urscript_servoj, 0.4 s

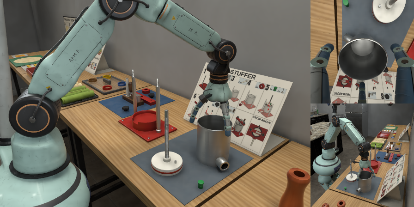R joints 24 29 87 4 57 -94, 493 -221 156, 0 0 -100, 38 93 0, 142, tips 0 -82 147, 71 41 147, -71 41 147. Torso joints 277. Base. Camera -153 -703 566, 57 72 -40, 78 -62 -3
servoj([0.4193, 0.5059, 1.5115, 0.0660, 0.9990, -1.6331])
rq_move(0)
set_thumb([0.000, -0.082, 0.147])
set_index([0.071, 0.041, 0.147])
set_middle([-0.071, 0.041, 0.147])
set_torso([0.277])
set_base([0.000, 0.000, 0.0000])

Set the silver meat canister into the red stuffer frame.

servoj([0.4148, 0.5211, 1.5259, 0.0662, 0.9679, -1.6307])
